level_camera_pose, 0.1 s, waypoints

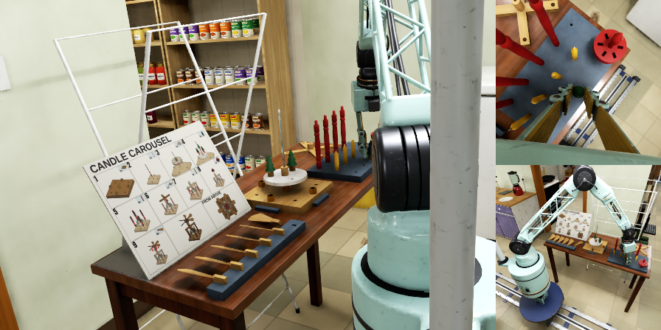R 364 522 1619, 2 98 21, 100 0 -7, 31. Base. Camera 579, -3 31 95, 99 11 0
R591631655502598521600500493031 B500500500

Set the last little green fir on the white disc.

R591629655502598521600500493000
